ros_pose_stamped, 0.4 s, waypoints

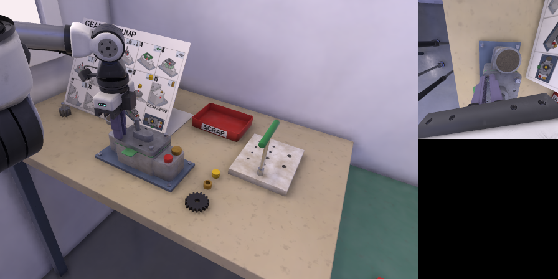R 560 116 100, 0 0 -100, 96 26 0, 9. Base. Camera 124 -335 517, 74 34 -58, 46 -88 7
pose: {position: {x: 0.5598, y: 0.1158, z: 0.1000}, orientation: {x: -0.607, y: -0.795, z: 0.001, w: 0.000}}
gripper: {position: 0.0092}
base: {forward: 0.0000, left: 0.0000, turn_left: 0.000}

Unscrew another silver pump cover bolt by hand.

pose: {position: {x: 0.5599, y: 0.1159, z: 0.1001}, orientation: {x: -0.557, y: -0.831, z: 0.003, w: 0.000}}
gripper: {position: 0.0162}
